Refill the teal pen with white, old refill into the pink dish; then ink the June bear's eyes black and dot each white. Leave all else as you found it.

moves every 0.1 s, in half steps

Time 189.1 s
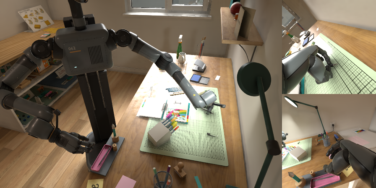C536 R433669392553571547566500425030t516523623i526570625m506570624r487540567e320625441 L605713484500600500459500409000t517465607i524447609m506455563r487460558e532633518

hold
Lt502495498i500505497r500501501
Lt501498499i500502499r500501500
Lt500501500i500499500r500499500
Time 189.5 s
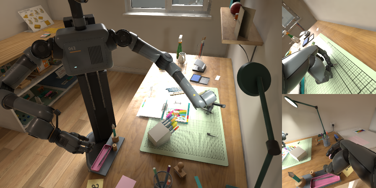C536 R433669392553571547566500425030t516523623i526570625m506570624r487540567e320625441 L605713484500600500458500409000t517465607i525446610m506455563r487461558e532633518

Lt500501500i500499500r500499499
Lt500502500i500498500
Lt500503500i500498500
Lt500506501i501493500m500500502r500500502
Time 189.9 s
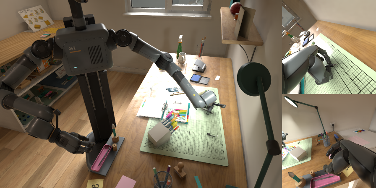C536 R433669392553571547566500425030t516523623i526570625m506570624r487540567e320625441 L605713484500600500458500409002t517468607i525444610m506455563r487460557e532633518

Lt500508501i501490499m500501506r500500505
Lt501505500i501490499m500500506r500501506
Lt501502500i501496500m500500506r500500506
Lt501499499m500500506r500500504
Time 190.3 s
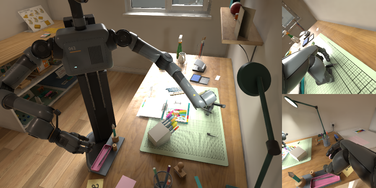C536 R433669392553571547566500425030t516523623i526570625m506570624r487540567e320625441 L605713484500600500458500409012t517474608i526434609m506456570r487460564e532633518

Lt500498500i500502500r500499503
Lm500500503
L499492502r500500501e506490506
L499480502
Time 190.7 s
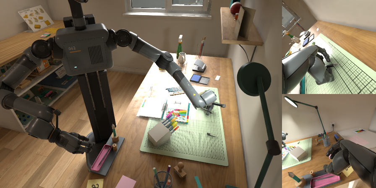C536 R433669391553571547566500425030t516523623i526570625m506570624r487540567e320625441 L605712484500600500458500409010t517472608i526436609m506456574r487460567e532632519

L500468500
L500460500
L500448500
L500444500
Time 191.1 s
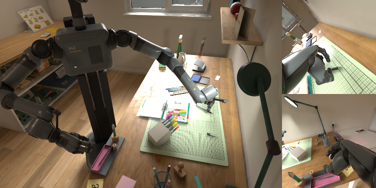C536 R433669391553570547566500425030t516523623i526570625m506570624r487540567e320625441 L605703484500600500458500409010t517472608i526436609m506456574r487460567e535628524

L502462501
hold
hold
hold
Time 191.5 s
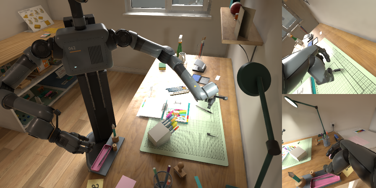C536 R433669392553571547566500425030t516523623i526570625m506570624r487540567e320625441 L605700484500600500458500409010t517472608i526436609m506456574r487460567e536626526

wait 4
Lt500501501i500498502m500500501
Lt499507508i501490511m500499512
Lt499520515i502475516m500486534
Lt500532513i503467511m500463545
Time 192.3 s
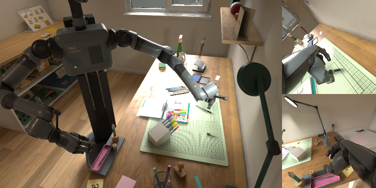C536 R433669392553571547566500425030t516523623i526570625m506570624r487540567e320625441 L605700484500600500458500409025t516480617i526423621m506454590r487460567e536626525

Lt501531506i503472503m500443535
Lt501520500i501486499m500457515
Lt500510498i501494499m500474501
Lm500489499
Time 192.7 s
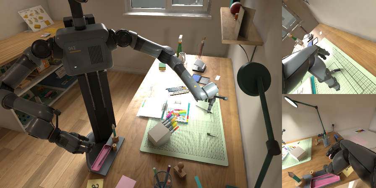C536 R433669392553571547566500425030t516523623i526570625m506570624r487540567e320625441 L605700484500600500458500409096t517511623i529395624m506399625r487460567e536626525

hold
L498476499t500495501i499508501m500508500
L498438496t500489502i499512501m500512500
L491418485497510501500t500489501i499510500m500512500e515456533
